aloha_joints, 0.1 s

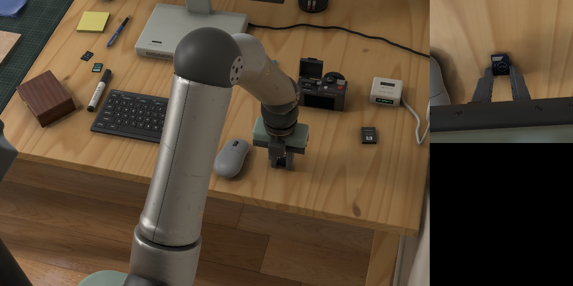R joints 9 34 -2 114 2 32 -13, 496 -89 752, 0 0 -100, 0 -100 0, 24. Torso joints 419. Camera -358 -312 1934, 58 25 -78, 29 -95 -10
[0.162, 0.596, -0.037, 1.995, 0.039, 0.554, -0.224, 0.21, 0.419]

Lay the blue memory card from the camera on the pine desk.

[0.162, 0.596, -0.037, 1.995, 0.039, 0.554, -0.224, 0.35, 0.419]
